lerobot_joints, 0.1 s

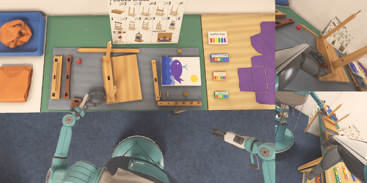R joints 44 71 -44 103 107 -69 -62, 410 -321 140, 0 0 -100, 16 99 0, 96, tips 15 -12 123, 21 106 124, 4 106 125. L joints -27 27 24 102 109 -36 11, 378 372 66, 51 -83 -22, -80 -55 23, 26, tips 15 -24 125, 23 -66 126, 7 -65 125. Torso joints 329. Base. Camera 306 129 1154, 16 6 -98, 37 -93 0
{"right_j1.pos": 43.6, "right_j2.pos": 71.2, "right_j3.pos": -43.7, "right_j4.pos": 102.7, "right_j5.pos": 106.7, "right_j6.pos": -69.2, "right_j7.pos": -62.1, "right_grip.pos": 100, "right_thumb_x.pos": 15.1, "right_thumb_y.pos": -11.9, "right_thumb_z.pos": 123.1, "right_index_x.pos": 21.2, "right_index_y.pos": 105.6, "right_index_z.pos": 124.2, "right_middle_x.pos": 4.1, "right_middle_y.pos": 106.2, "right_middle_z.pos": 125.3, "left_j1.pos": -27.0, "left_j2.pos": 27.0, "left_j3.pos": 24.4, "left_j4.pos": 101.7, "left_j5.pos": 108.6, "left_j6.pos": -36.0, "left_j7.pos": 10.8, "left_grip.pos": 28, "left_thumb_x.pos": 15.0, "left_thumb_y.pos": -24.0, "left_thumb_z.pos": 124.5, "left_index_x.pos": 23.5, "left_index_y.pos": -66.0, "left_index_z.pos": 125.8, "left_middle_x.pos": 7.0, "left_middle_y.pos": -65.0, "left_middle_z.pos": 125.2, "t1.pos": 329.4, "forward.pos": 0.0, "left.pos": 0.0, "turn_left.pos": 0.0}

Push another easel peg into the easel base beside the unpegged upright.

{"right_j1.pos": 43.6, "right_j2.pos": 71.2, "right_j3.pos": -43.7, "right_j4.pos": 102.7, "right_j5.pos": 106.7, "right_j6.pos": -69.2, "right_j7.pos": -62.1, "right_grip.pos": 100, "right_thumb_x.pos": 15.0, "right_thumb_y.pos": -11.9, "right_thumb_z.pos": 123.1, "right_index_x.pos": 21.2, "right_index_y.pos": 105.6, "right_index_z.pos": 124.3, "right_middle_x.pos": 4.0, "right_middle_y.pos": 106.1, "right_middle_z.pos": 125.3, "left_j1.pos": -30.1, "left_j2.pos": 30.4, "left_j3.pos": 29.6, "left_j4.pos": 100.8, "left_j5.pos": 113.0, "left_j6.pos": -44.5, "left_j7.pos": 8.2, "left_grip.pos": 25, "left_thumb_x.pos": 15.0, "left_thumb_y.pos": -26.7, "left_thumb_z.pos": 124.5, "left_index_x.pos": 23.5, "left_index_y.pos": -65.0, "left_index_z.pos": 125.8, "left_middle_x.pos": 7.0, "left_middle_y.pos": -65.1, "left_middle_z.pos": 125.1, "t1.pos": 329.4, "forward.pos": 0.0, "left.pos": 0.0, "turn_left.pos": 0.0}
